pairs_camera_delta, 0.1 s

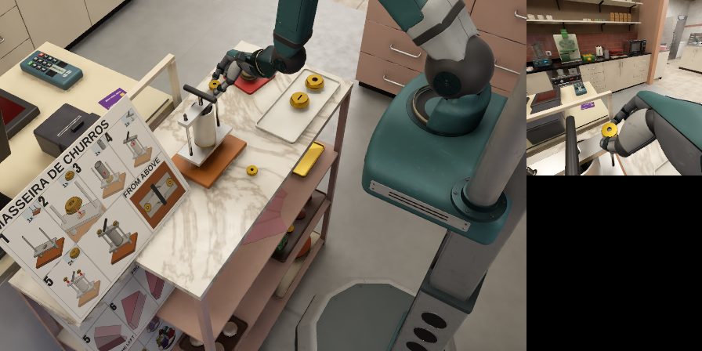R -115 -222 1347, -65 60 47, -22 -74 63, 13, tips 15 27 125, 15 65 126, 7 45 63. Base. Camera 1135, 0 -62 -78

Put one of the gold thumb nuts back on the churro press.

position x=-1 y=+0 z=+0 rotation rx=+0.5 ry=+0.8 rz=-2.3 grip=+1 thumb thumb_x=+0 thumb_y=-1 thumb_z=+0 index index_x=+0 index_y=+1 index_z=+0 middle middle_x=+0 middle_y=+0 middle_z=+0 | base forward=+0 left=+0 turn_left=+0.0
